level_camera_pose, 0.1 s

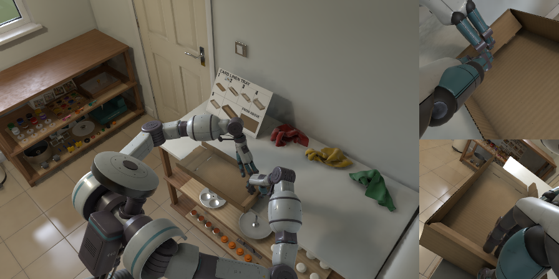R 156 1448 1043, -2 100 3, -75 -3 66, 26, tips 22 38 151, 30 83 153, 6 85 153. L 96 1450 1224, -7 99 11, -55 -13 82, 35, tips 73 -128 92, 38 -177 119, 6 -190 126. Base. Camera 2293, -4 71 71, 100 6 0
R539862511498600503425497566026t500500500i500500500m500500500 L524862556493599511445487582035t500500500i500500500m500500500 B500500500

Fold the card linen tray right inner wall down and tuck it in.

R539864511500600500425500566008t500503499i500496499m500497499 L524863556
